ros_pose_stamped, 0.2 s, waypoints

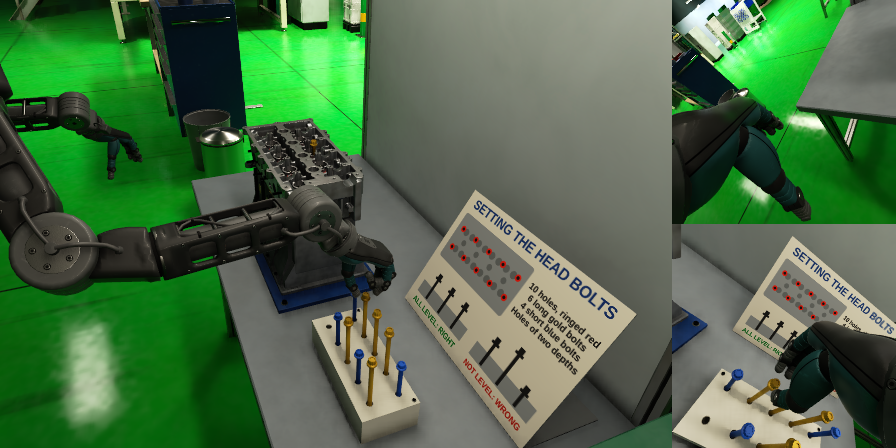R 252 -797 185, 0 0 -100, 64 -77 0, 23, tips 15 28 124, 24 66 126, 6 66 126, -10 41 66. L 576 -4 163, 0 0 -100, -100 0 0, 96, tips 15 12 123, 21 -106 124, 4 -106 125, -13 -107 122. Camera -445 -968 782, 80 26 -54, 31 -95 0
right_pose: {position: {x: 0.2524, y: -0.7972, z: 0.1854}, orientation: {x: -0.940, y: -0.340, z: -0.001, w: 0.001}}
right_gripper: {position: 0.0227}
right_thumb: {thumb_x: 0.0149, thumb_y: 0.0282, thumb_z: 0.1240}
right_index: {index_x: 0.0238, index_y: 0.0659, index_z: 0.1258}
right_middle: {middle_x: 0.0062, middle_y: 0.0658, middle_z: 0.1255}
right_ring: {ring_x: -0.0101, ring_y: 0.0405, ring_z: 0.0664}
left_pose: {position: {x: 0.5759, y: -0.0037, z: 0.1632}, orientation: {x: -0.707, y: 0.707, z: 0.000, w: 0.000}}
left_gripper: {position: 0.0960}
left_thumb: {thumb_x: 0.0150, thumb_y: 0.0120, thumb_z: 0.1231}
left_index: {index_x: 0.0211, index_y: -0.1056, index_z: 0.1242}
left_middle: {middle_x: 0.0040, middle_y: -0.1062, middle_z: 0.1253}
left_ring: {ring_x: -0.0126, ring_y: -0.1069, ring_z: 0.1215}

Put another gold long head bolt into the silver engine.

right_pose: {position: {x: 0.2530, y: -0.7960, z: 0.1714}, orientation: {x: -0.940, y: -0.340, z: -0.001, w: -0.001}}
right_thumb: {thumb_x: 0.0150, thumb_y: 0.0280, thumb_z: 0.1240}
right_index: {index_x: 0.0238, index_y: 0.0658, index_z: 0.1259}
right_middle: {middle_x: 0.0062, middle_y: 0.0659, middle_z: 0.1247}
right_ring: {ring_x: -0.0100, ring_y: 0.0405, ring_z: 0.0665}
left_pose: {position: {x: 0.5760, y: -0.0041, z: 0.1633}, orientation: {x: -0.707, y: 0.707, z: 0.000, w: 0.000}}
